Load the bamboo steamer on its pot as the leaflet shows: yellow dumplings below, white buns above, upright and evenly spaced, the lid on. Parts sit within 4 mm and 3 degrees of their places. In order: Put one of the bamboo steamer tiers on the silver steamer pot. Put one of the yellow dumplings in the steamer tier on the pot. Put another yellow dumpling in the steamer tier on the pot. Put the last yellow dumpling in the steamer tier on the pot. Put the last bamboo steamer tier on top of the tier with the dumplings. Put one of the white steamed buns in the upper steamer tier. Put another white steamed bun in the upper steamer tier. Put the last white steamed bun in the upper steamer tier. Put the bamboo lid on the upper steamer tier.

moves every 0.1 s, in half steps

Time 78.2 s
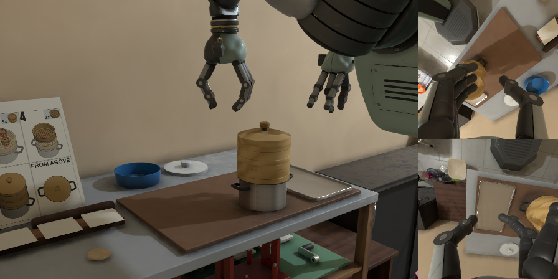C514 R581541536500600499435500424038t500471645i523603629m500527647r477603629e652447537 L506532488503600500403503526041t500530645i523472647m500471647r477472647e475439422

done
